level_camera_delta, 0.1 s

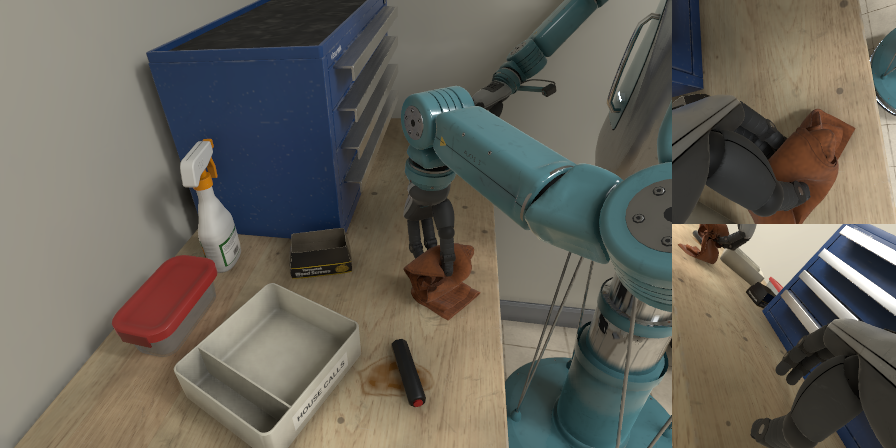R 275 451 942, -33 92 -20, -78 -39 -49, 51, tips 15 14 124, 21 79 125, 4 79 125. L 112 431 492, 14 84 -53, 32 -54 -78, 19, tips 15 -27 124, 21 -61 126, 4 -60 125. Base. Camera 512, -5 57 82, 100 9 0

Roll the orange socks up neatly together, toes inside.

R500500500t500499500i500500501m500500500 L500499500490500495496t500498500i500502499m500501500 B500500500
